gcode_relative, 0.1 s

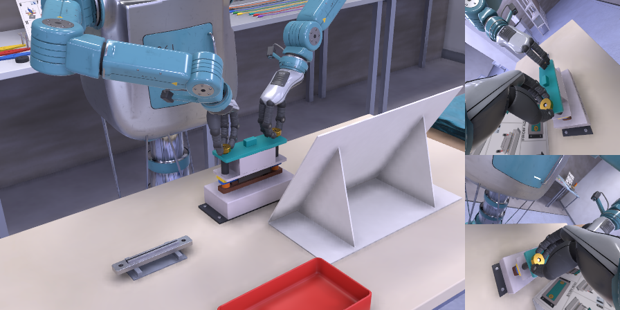R 416 -72 163, 0 1 -100, -54 84 0, 22, tips 16 27 124, 24 64 125, 6 64 125. L 417 66 162, 0 1 -100, -37 93 1, 22, tips 15 -27 124, 24 -63 126, 6 -65 125. Base. Camera 1396 -706 713, -75 50 -44, 57 82 -3

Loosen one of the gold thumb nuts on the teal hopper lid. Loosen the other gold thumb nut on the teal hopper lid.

T1 G91 G1 X-0.1 Y-0.3 Z-0.1 A0.1 B-0.1 C7.6 S7.3
T1 M100 (thumb) -1.1 -2.9 1.0
T1 M100 (index) 0.2 1.4 0.1
T1 M100 (middle) 0.1 1.2 0.1
T2 G91 G1 X-0.3 Y-0.3 Z0.1 A0.2 B-0.1 C8.0 S7.6
T2 M100 (thumb) 1.6 -0.5 0.7
